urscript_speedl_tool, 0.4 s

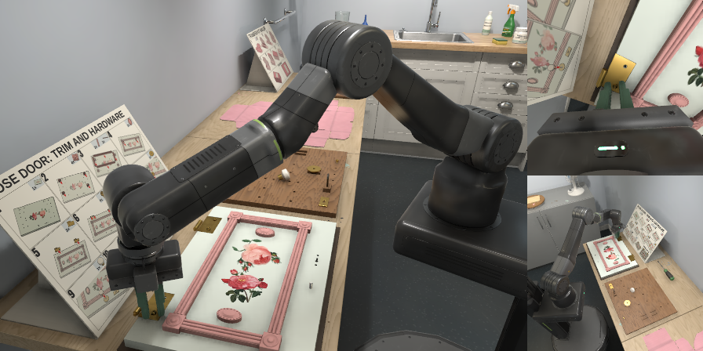R -187 525 518, 0 100 0, 96 0 27, 14. Base. Camera 545, 0 46 89, 100 0 0

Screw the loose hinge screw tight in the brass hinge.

speedl(in_tool([0.001, 0.000, 0.000, 0.00, 0.01, -2.03]), a=5)
rq_move(223)
set_base([0.000, 0.000, 0.000])
